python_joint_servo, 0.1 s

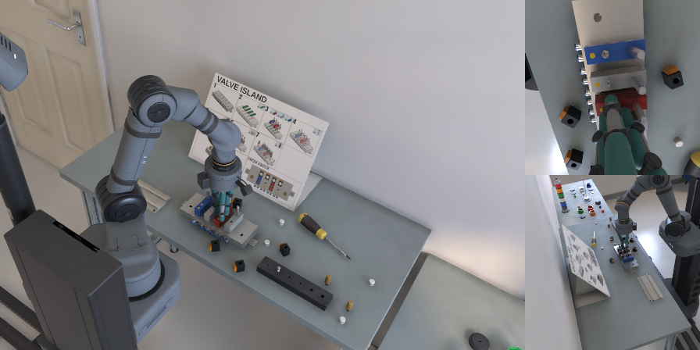R joints -50 79 13 126 -12 47 -167, 404 -16 931, 0 0 -100, 81 58 0, 15. Torso joints 733. Base. Camera -434 -607 2087, 63 35 -69, 55 -83 7
arm.servo_j([-0.877, 1.387, 0.233, 2.204, -0.214, 0.817, -2.917])
arm.gripper.move(0.015)
torso.move(0.733)
base.move(0.000, 0.000, 0.000)

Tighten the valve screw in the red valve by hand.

arm.servo_j([-0.878, 1.388, 0.232, 2.206, -0.214, 0.816, -2.912])
